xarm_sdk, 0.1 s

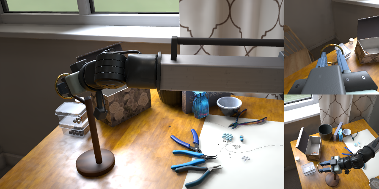R 1146 178 229, 82 -38 -43, -42 -91 0, 31. Camera 665 805 572, 35 -82 -45, -93 -36 -8
arm.set_servo_cartesian([1146.2, 177.5, 228.5, 179.9, -64.8, -24.6])
arm.set_gripper_position(282)

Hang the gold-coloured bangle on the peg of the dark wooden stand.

arm.set_servo_cartesian([1129.1, 185.9, 219.5, 180.0, -64.8, -24.6])
arm.set_gripper_position(342)
